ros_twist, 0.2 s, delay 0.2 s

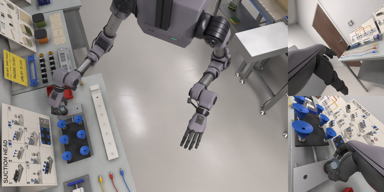R 516 -418 95, -1 -1 -100, 100 -2 -1, 52, tips 15 13 124, 23 80 125, 5 80 125, -11 40 66, -27 37 59. L 399 300 221, 50 0 -87, -87 0 -50, 96, tips 15 12 123, 26 -105 124, 5 -106 125, -16 -106 122, -40 -102 103. Base. Camera 847 281 1306, -45 -22 -87, -46 89 1

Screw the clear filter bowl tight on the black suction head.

right_twist: {linear: {x: -0.002, y: -0.001, z: -0.004}, angular: {x: 0.01, y: -0.01, z: 1.92}}
right_gripper: {position: 0.052}
right_thumb: {thumb_x: 0.000, thumb_y: 0.000, thumb_z: 0.000}
right_index: {index_x: 0.000, index_y: 0.000, index_z: 0.000}
right_middle: {middle_x: 0.000, middle_y: 0.000, middle_z: 0.000}
right_ring: {ring_x: 0.000, ring_y: 0.000, ring_z: 0.000}
right_little: {little_x: 0.000, little_y: 0.000, little_z: 0.000}
left_twist: {linear: {x: 0.000, y: 0.000, z: 0.000}, angular: {x: 0.00, y: 0.00, z: 0.00}}
left_gripper: {position: 0.096}
left_thumb: {thumb_x: 0.000, thumb_y: 0.000, thumb_z: 0.000}
left_index: {index_x: 0.000, index_y: 0.000, index_z: 0.000}
left_middle: {middle_x: 0.000, middle_y: 0.000, middle_z: 0.000}
left_ring: {ring_x: 0.000, ring_y: 0.000, ring_z: 0.000}
left_little: {little_x: 0.000, little_y: 0.000, little_z: 0.000}
cmd_vel: {linear: {x: 0.000, y: 0.000}, angular: {z: 0.00}}
